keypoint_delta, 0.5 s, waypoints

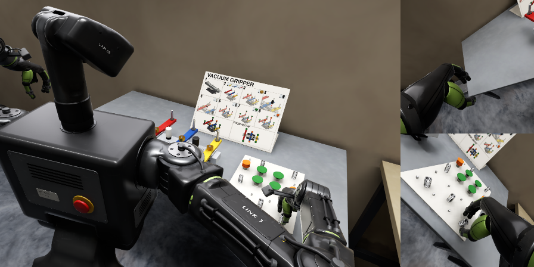R 305 626 536, 0 100 0, 20 0 98, 32, tips 15 24 125, 24 70 126, 6 71 125, -10 40 66, -21 39 60. L -567 394 854, 0 100 0, -25 0 -97, 42, tips 15 -19 124, 23 -76 125, 6 -76 125, -10 -40 66, -21 -39 59. Base. Camera 660, 3 53 85, 100 -6 0

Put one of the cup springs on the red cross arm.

R500505500501501508498501493t500505500i500497499m500496499r500500500l500500501 L500500500499500496501500505t500500500r500500500l500500500 B500500500
